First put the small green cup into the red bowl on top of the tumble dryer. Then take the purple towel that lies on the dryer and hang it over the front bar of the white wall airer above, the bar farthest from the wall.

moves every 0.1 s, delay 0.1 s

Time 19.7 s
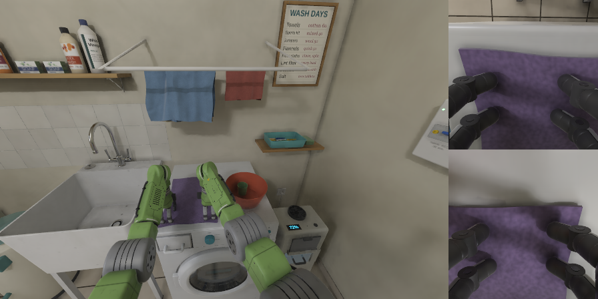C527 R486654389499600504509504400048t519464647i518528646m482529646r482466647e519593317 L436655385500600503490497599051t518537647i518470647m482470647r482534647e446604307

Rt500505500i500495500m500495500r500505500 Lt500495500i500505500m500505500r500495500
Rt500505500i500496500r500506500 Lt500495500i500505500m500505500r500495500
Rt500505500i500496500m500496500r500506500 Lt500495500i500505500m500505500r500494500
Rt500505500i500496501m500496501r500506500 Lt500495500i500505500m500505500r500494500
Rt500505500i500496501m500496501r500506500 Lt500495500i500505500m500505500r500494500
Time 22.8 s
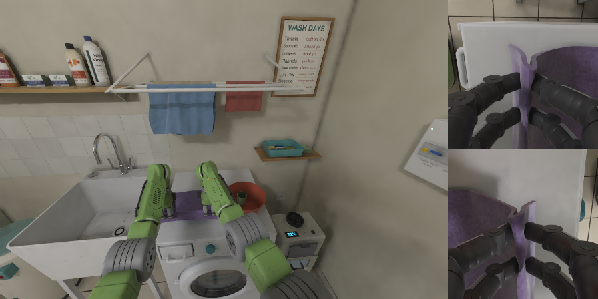C527 R486653389500600504509504400001t519489648i518507647m482508647r482491648e519593316 L436653384500600504490496599001t518510648i518493647m482492647r482509648e446603306

R502478497e500477502 L501478498e500477503
R501479498e500477502 L501478498e500477502
R501479498e500477503 L501479498e500478502
R501478498e500477502 L500478498e500478503
R502479498e500478502 L500480498e500478503
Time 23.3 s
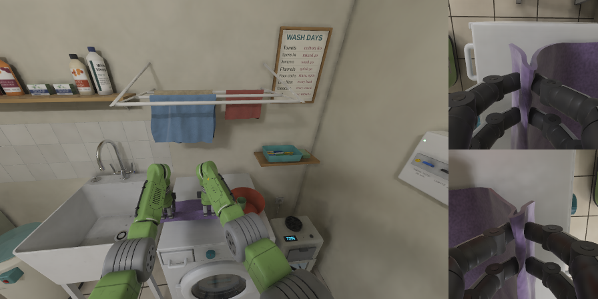C527 R486653389500600504509504400001t519489648i518507647m482508647r482491648e519593316 L436653384500600504490496599001t518510648i518493647m482492647r482509648e446603306

R502480497e500478502 L501479498e500478503
R502479497e500477502 L501479498e500478503
R502479497e500477502 L501479498e500478503
R502484498e500478502 L501484498e500480502
R501490498e500484503 L501490498e500485502
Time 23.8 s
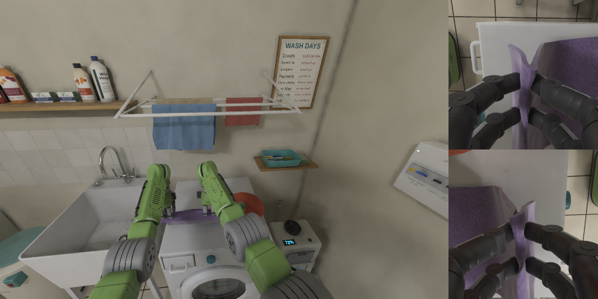C527 R486653389500600504509504400001t519489648i518507647m482508647r482491648e519593316 L436653384500600504490496599001t518510648i518493647m482492647r482509648e446603306

Le500492502
hold
hold
hold
R502498497 L501498498
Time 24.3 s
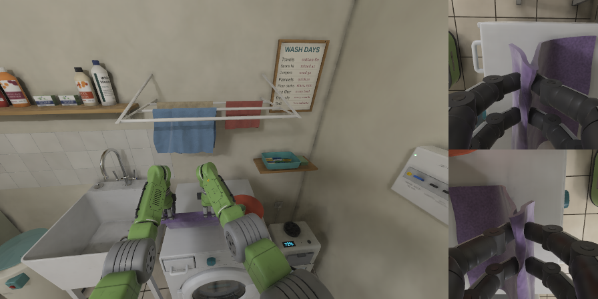C527 R486655389500600504509504400001t519489648i518507647m482508647r482491648e519594316 L436655384500600504490496599001t518510648i518493647m482492647r482509648e446604305

hold
hold
hold
R502486496505499500500 L501485496505501501500
R502471494510498501500 L501471493510501501500
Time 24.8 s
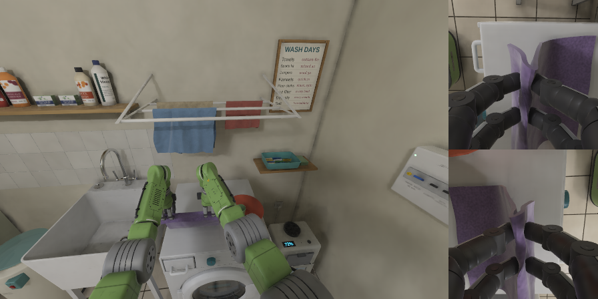C527 R486655389500600504509504401001t519489648i518507647m482508647r482491648e519594316 L436655384500600504490496599001t518510648i518493647m482492647r482509648e446604305

R502460490513498502500 L501460490513500502500
R502454488515498502500 L502454489515499502500
R502452489517498502500 L502451490517500501500
R502452491517498502500m500461473 L501451491517500501500
R502451492517498502500 L501451492517500502500
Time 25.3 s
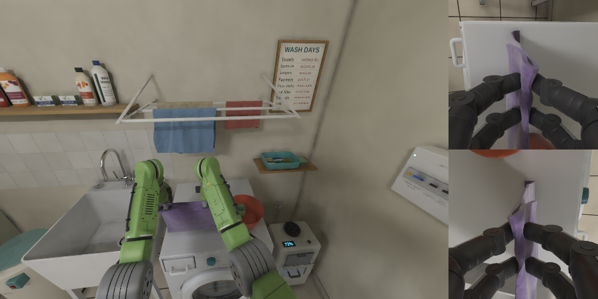C527 R486632386495595532512532406001t519489648i518506647m482507647r482491648e522605305 L437632381497595532491468594001t518510648i518493647m482492647r482509648e447610295

R501451493517498502500 L501452493517500502500
R502452493517498502500 L502452493517500502500
R502451492518498502500 L502451492517500502500i500539473
R502451492518498502500 L502451492517500502500
R501451493517498503500 L501451493518500502500
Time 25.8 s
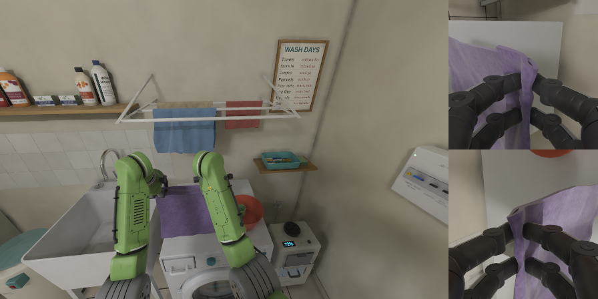C527 R486605383489579560513561422001t519489648i518506647m482507647r482491648e522608296 L437605378494579561493439579001t518510648i518493647m482493647r482510648e448612289

R501452494517499503500 L501452494518500501500
R502452495517499503500 L501452494517500501500
R502453496517498503500 L501452495517500502500
R501452496518498503500 L501452496518500502500m500539474
R501452496518498504500 L501452496518500502500
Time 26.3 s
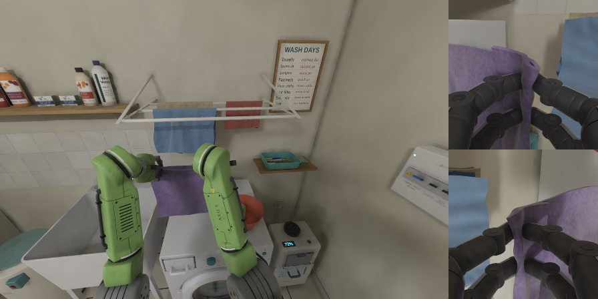C527 R487579381483556581511583446001t519489648i518506646m482506646r482490648e521607294 L437579377492556583495417555001t519511648i518494646m482493646r482510648e448612288

R502452496518498504500r500541471 L501452496518500502500
R502452497518498504500i500462474 L501452496518500502500i500538474
R501452497518498504500 L501452497519500502500
R501452498518499504500 L502452498519500502500
R501452498517499504500 L502452498518500501500
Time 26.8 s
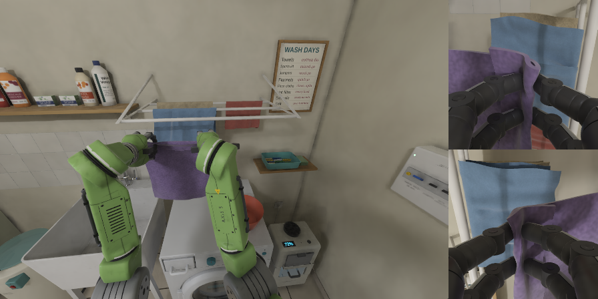C527 R486552381477525594506597476001t519488648i518505646m482506646r482490648e519606294 L437552376490525596498403525001t519511648i518494646m482494646r482511649e447609291

R501450498514500504500m500463475 L501450499514500501500
R502448499511500503500 L501448499511500501500
R502446499509500502500 L501446498509500501500
R501445498508500502500 L501445498508501501500
R501445497507500502500 L501445498507500501500
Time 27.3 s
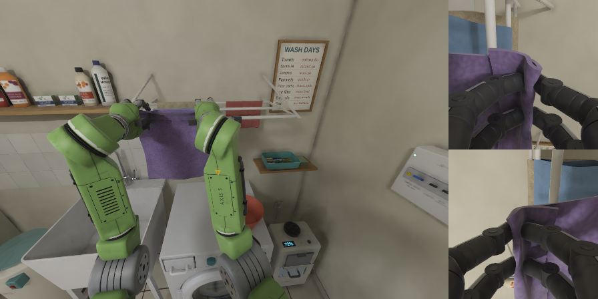C527 R487524381476504597501600496001t519488648i518505646m482506646r482490648e516596299 L437524376490504599500400504001t519511648i518495646m482495646r482511649e446599298

R501446497506499501500 L501446497506500501500
R502446498506499501500 L502446497507500501500
R502446498507500502500 L502445498507500501500
R502446498507500502500 L502445498507500501500
R501446498507500502500 L502446498507500500500
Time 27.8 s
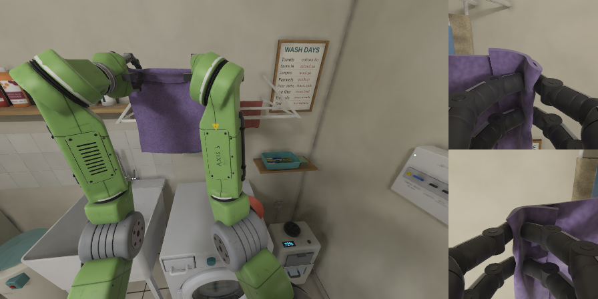C527 R486494381476493597498600507001t519488648i518505646m482505646r482490648e512575303 L437494376490493599501400493001t519511648i518495646m482495646r482511649e445577304

R502445500507500502500 L501446500507500500500
R501447504506500501500 L501447504506500501500
R500452515504500501500 L500452515504500501500
R499459527 L499459528503500500500
R498474541 L498473540
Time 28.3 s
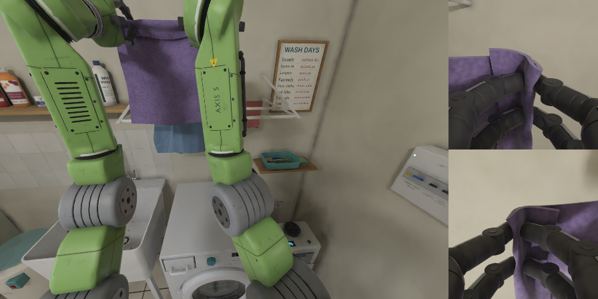C527 R486466386477484596496599515001t519488648i518505646m482505646r482490649e513552306 L437466381490484598502401484001t519511648i518495646m482495646r482511649e445554307

R497488549502499500500 L498488549
R497506551 L497506551
R498520547 L497520547
R498536532500500500500 L498536532500500501500
R499547515499500500500 L500547514
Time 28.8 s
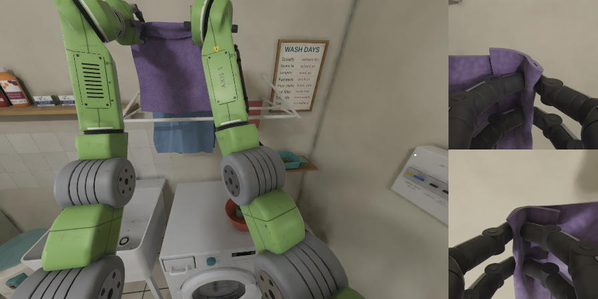C527 R484466410476483596496599516001t519488648i518505646m482505646r482490649e518540311 L434466406490484598502401484001t519511648i518495646m482495646r482511649e445544309

R500552499498500500500 L500551499499500500500
R502552489497500499500 L501552490497500499500
R503550481497500499500 L503550481496500500500
R504547475497500499500 L504548475496500500500
R505543469496500499500 L504543469496500500500
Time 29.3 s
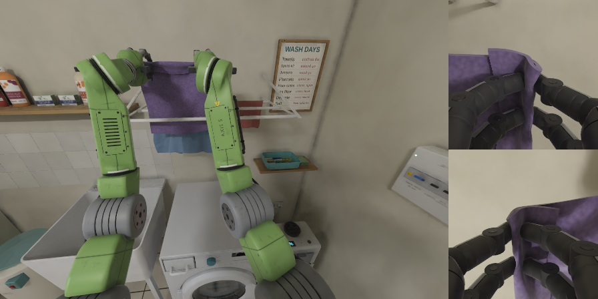C527 R484494407476488596497599511001t519488648i518505646m482505646r482490649e517566313 L435494403490488599501401488001t519511648i518495646m482495646r482511649e445569310

R505541464495500499500 L505540464496500500500
R505538462496500499500 L504538461495500500500
R504537461496501499500 L504538461495500499500
R504539462495501499500 L504539462495500499500
R504541465495500499500 L504541465495500500500
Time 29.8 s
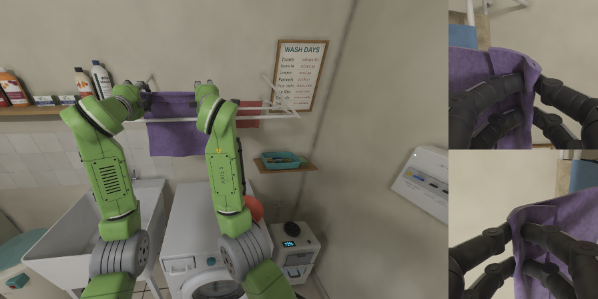C527 R486516388476495597499600505001t519488648i518505646m482505646r482490648e516589305 L437516384490495599500400495001t519511648i518495646m482495646r482511649e445591303

R504545471496500499500 L504545471495500500500
R503549480496500499500 L503549480495500500500
R502551495495501499500 L501551495495500500500
R500550509495501499500 L500551509495500500500
R498545521496500499500 L499546522496500499500
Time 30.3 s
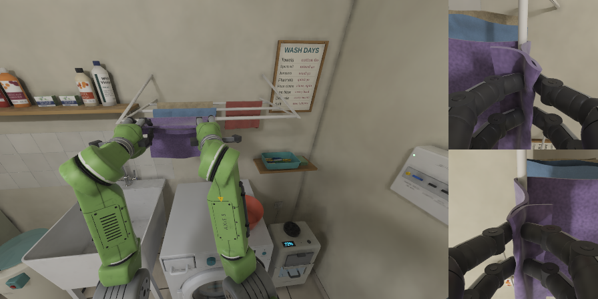C527 R487542379476503597501600497001t519488648i518505646m482505646r482490648e519609294 L437542375490503599500400503001t519511648i518495646m482495646r482511649e447612292

R498539528496500499500e506511499 L498539529496500499500e501520499
R499532528497500499500 L498531527496500500500
R499524521498500500500 L499523520
R500511509499500500500 L500512509499500500500
R501502500
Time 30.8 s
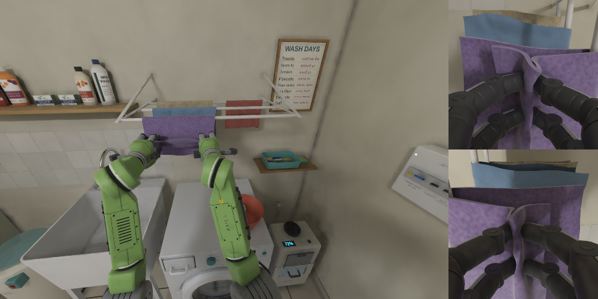C527 R485559392476509597502600491001t519488648i518505646m482505646r482490648e524616292 L436559387490509599499400509001t519511648i518494646m482495646r482511649e447620288

L501499497
L501499498
hold
hold
Rt500529483i500465477m500466478r500539474 Lt500471483i500535477m500534477r500459473
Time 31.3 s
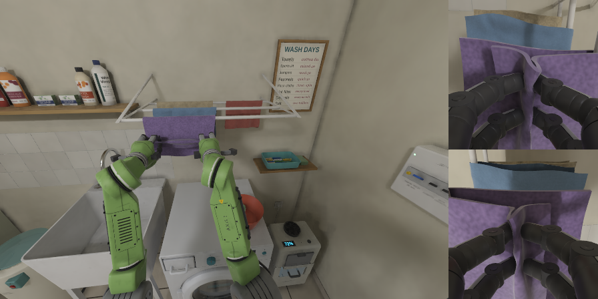C527 R485559392476509597502600491001t519488648i518505646m482505646r482490648e524616293 L436559388490509599499400509001t519511648i518494646m482495646r482511649e447621289

Rt500514491i500484489m500484490r500521486 Lt500487491i500517490m500516490r500477486
Rt500492497i500512499m500512499r500493496 Lt500509497i500489499m500488499r500506496
Rt500481499i500527501m500526501r500479498 Lt500520499i500474501m500474501r500520498
Rt499479500i500529502m500529502r500477499 Lt500521500i500470502m500471502r500523499
Rt500486501 Lt500514500i500479501m500479501
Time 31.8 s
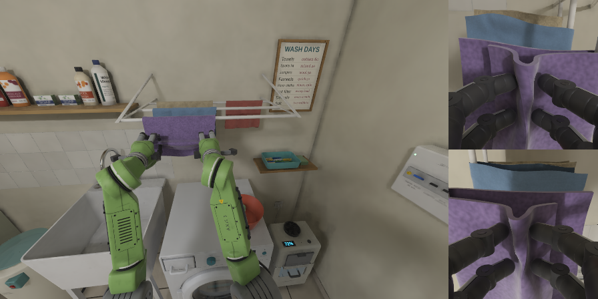C527 R485559392476509597502600491028t519476646i518520646m482520646r482479646e524616293 L436559387490509599499400509028t519525646i518481646m482480646r482521646e447621289

Rt500496500i500508500m500508500r500493500 Lt500504500i500492500m500492500r500507500
Ri500501500m500501500r500499500 Lt500499500i500499500m500499500
Li500501500m500501500r500499500
hold
Ri500499500m500499500 Lm500501500
